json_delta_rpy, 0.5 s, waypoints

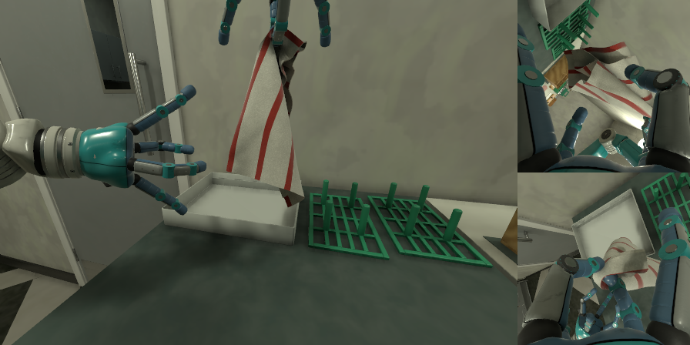R 519 19 366, 60 10 -79, -78 -13 -61, 0, tips 0 -8 121, 76 0 122, 0 4 118, -75 0 121. L 454 140 199, 56 -81 -17, 83 55 8, 63, tips 0 39 123, 92 0 112, 0 -38 123, -93 0 111. Base. Head 6 20. Camera 169 9 283, 93 9 -34, 10 -100 0

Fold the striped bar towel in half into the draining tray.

{"right": {"position": {"x": 0.1, "y": 1.1, "z": -0.4}, "rotation": {"roll": 0.3, "pitch": -0.8, "yaw": 0.1}, "thumb": {"thumb_x": 0.0, "thumb_y": 20.8, "thumb_z": -15.9}, "index": {"index_x": 0.8, "index_y": 0.0, "index_z": -0.9}, "middle": {"middle_x": 0.0, "middle_y": -24.8, "middle_z": -21.9}, "ring": {"ring_x": 0.3, "ring_y": 0.0, "ring_z": 0.1}}, "left": {"position": {"x": -9.6, "y": -25.1, "z": -2.0}, "rotation": {"roll": -5.6, "pitch": -3.7, "yaw": 10.0}, "thumb": {"thumb_x": 0.0, "thumb_y": -0.5, "thumb_z": 0.2}, "index": {"index_x": 2.9, "index_y": 0.0, "index_z": -2.7}, "middle": {"middle_x": 0.0, "middle_y": -1.5, "middle_z": 0.4}, "ring": {"ring_x": -2.0, "ring_y": 0.0, "ring_z": -2.0}}, "base": {"forward": 0.0, "left": 0.1, "turn_left": 0.0}, "head": {"pan": 0.0, "tilt": 0.4}}
